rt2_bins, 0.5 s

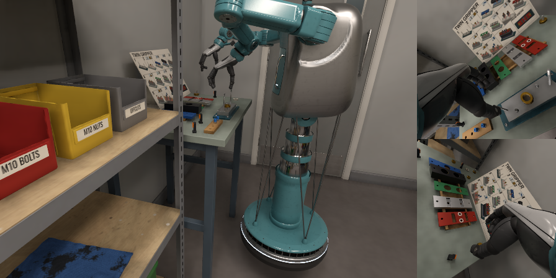R 485 -309 1021, 1 -1 -100, 87 50 0, 54, tips 18 8 124, 17 91 126, 4 62 114. L 379 37 992, 0 -1 -100, -100 9 0, 62, tips 15 -8 124, 21 -85 125, 4 -86 125. Base. Camera 286 1223 1210, 11 -92 -37, -99 -13 3

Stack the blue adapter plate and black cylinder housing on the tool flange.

0 128 128 128 128 128 128 0 126 125 127 130 132 126 129 141 128 128 128 128 128 128 128 90 128 128 128 128 128 128 128 128 128 128 128 128
